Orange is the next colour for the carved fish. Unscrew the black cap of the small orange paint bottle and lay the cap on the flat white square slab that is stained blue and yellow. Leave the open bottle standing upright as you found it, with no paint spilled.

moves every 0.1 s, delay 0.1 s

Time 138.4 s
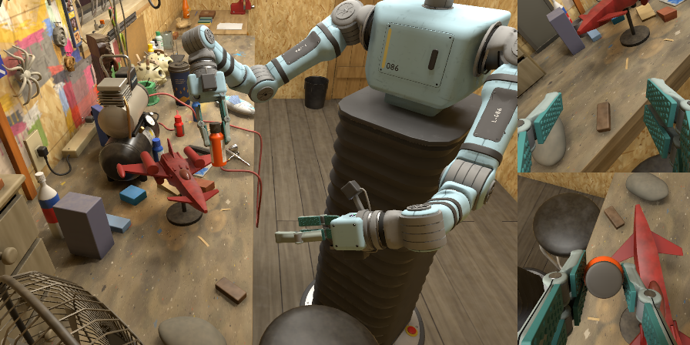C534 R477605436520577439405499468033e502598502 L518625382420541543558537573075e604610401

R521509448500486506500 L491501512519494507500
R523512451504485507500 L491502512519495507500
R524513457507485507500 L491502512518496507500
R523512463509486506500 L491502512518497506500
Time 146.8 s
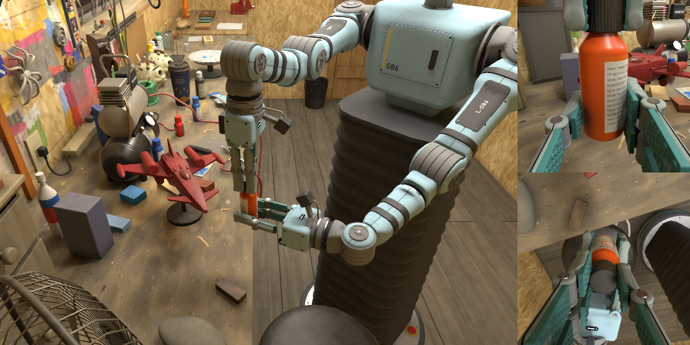C534 R495607399503600494522506597023e525564453 L495627399411505545545504589033e591605408

R500499500499443504500
R500499500499441504500
R500499500498441504500
R500499500498443504500
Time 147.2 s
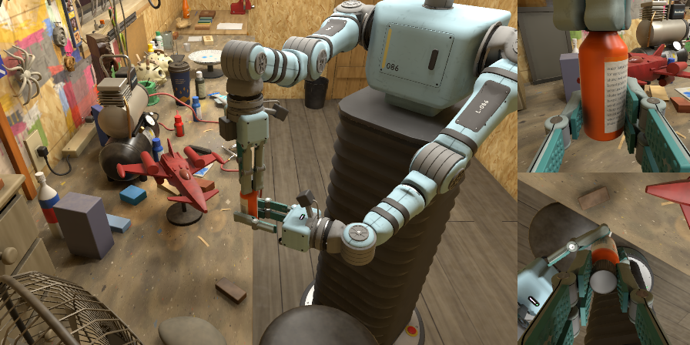C534 R495607399503600494435506576023e525564453 L495627399411505545545504589033e591605408

R500499500499442504500
R500499500499442504500
R500499500499443503500
R500499500498441503500
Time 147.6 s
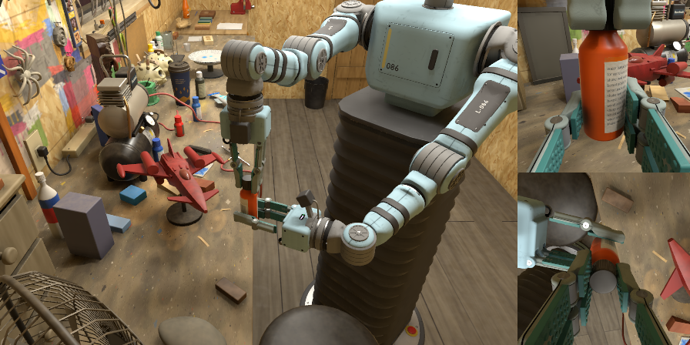C534 R495607399503600494400503504023e525563453 L495627399411505545545504589033e591605408

R500499501498441504500
R500499501498443504500
R500499500499442504500
R500499500499442504500
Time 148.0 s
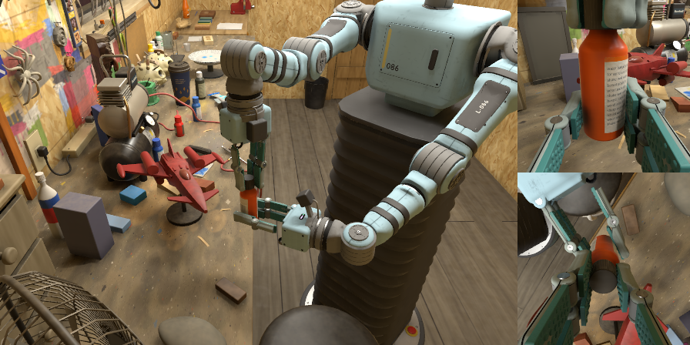C534 R495607400503600494423498436023e525564453 L495627399411505545545505589033e591605408

R500499500498441504500
R500499501498441504500
R500499500499442504500
R500499500499443504500
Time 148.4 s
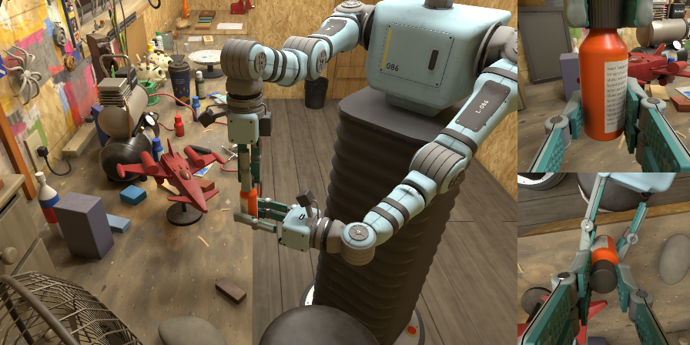C534 R495606400502600494506494400023e525563453 L495627399411505545545505589033e591605408

R500498500499446503500
R500497501499466502500
R500496501499487501500
hold
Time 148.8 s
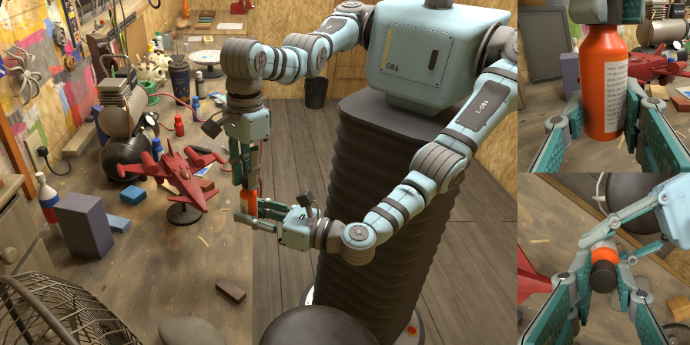C534 R495606399502600494562494421023e525562453 L495627399411505545545504589033e591605408

hold
hold
R500491501
R498483502
